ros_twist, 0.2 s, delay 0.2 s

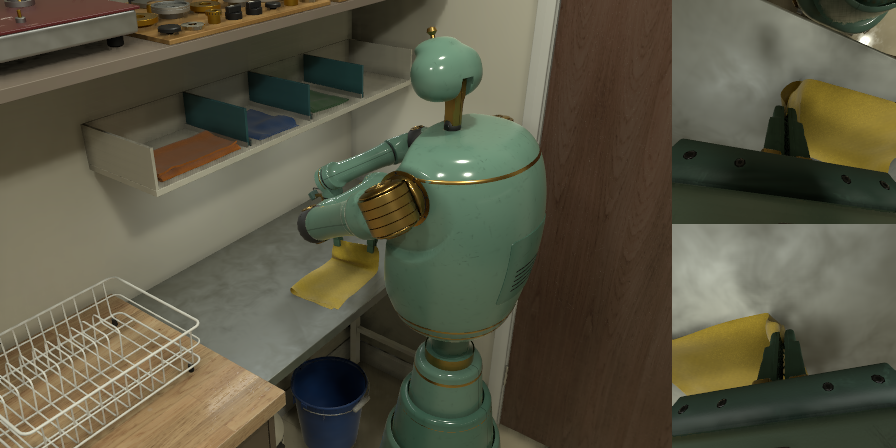R 449 -118 920, -8 -6 -100, 10 -99 5, 4. L 343 -138 925, 11 -4 -99, -11 99 -5, 2. Base. Camera -608 1253 1919, 54 -69 -48, -79 -61 -1

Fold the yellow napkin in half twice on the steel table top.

right_twist: {linear: {x: 0.004, y: -0.044, z: -0.051}, angular: {x: 0.10, y: 0.02, z: 0.00}}
right_gripper: {position: 0.002}
left_twist: {linear: {x: 0.004, y: -0.027, z: -0.056}, angular: {x: 0.05, y: -0.01, z: 0.00}}
left_gripper: {position: 0.002}
cmd_vel: {linear: {x: 0.000, y: 0.000}, angular: {z: 0.00}}
